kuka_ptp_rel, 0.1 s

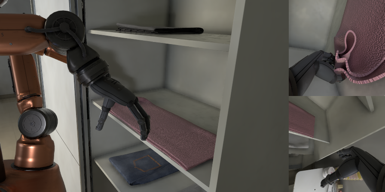R joints -25 3 2 95 -37 59 33, 446 -118 1163, 0 0 -100, 100 0 0, 81, tips 13 -10 103, 18 89 104, 3 90 105, -11 90 102. L joints 10 -27 -29 130 -76 31 33, 221 527 1013, -14 32 -94, -82 -56 -8, 37, tips 12 -16 104, 18 -68 105, 3 -63 105, -11 -63 102. Torso joints 12. Camera 567 -532 1373, -17 94 -30, 98 19 3

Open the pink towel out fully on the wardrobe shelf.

L: PTP_REL {A1 0.73, A2 -0.34, A3 0.49, A4 -0.46, A5 0.27, A6 0.96, A7 2.07}
L: SET_index({index_x 0.0, index_y 2.0, index_z -0.1})
